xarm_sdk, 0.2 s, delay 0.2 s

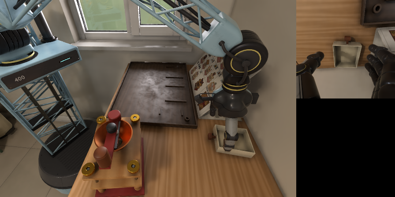R 938 264 946, 14 8 -99, -39 92 2, 122, tips 0 -73 176, 30 71 178, 0 72 178, -30 71 178. Camera 912 -141 1364, -46 60 -66, 81 59 -3
arm.set_servo_cartesian([938.1, 264.1, 946.0, 178.8, 9.4, -157.1])
arm.set_gripper_position(679)
arm.move_thumb(0.0, -73.4, 175.8)
arm.move_index(30.3, 70.7, 178.3)
arm.move_middle(0.0, 71.6, 177.8)
arm.move_ring(-30.3, 71.3, 178.3)

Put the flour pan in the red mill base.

arm.set_servo_cartesian([937.8, 268.9, 927.7, 179.0, 9.9, -157.1])
arm.set_gripper_position(677)
arm.move_thumb(0.0, -74.2, 176.1)
arm.move_index(30.3, 71.1, 178.2)
arm.move_middle(0.0, 70.6, 178.2)
arm.move_ring(-30.3, 71.7, 178.2)
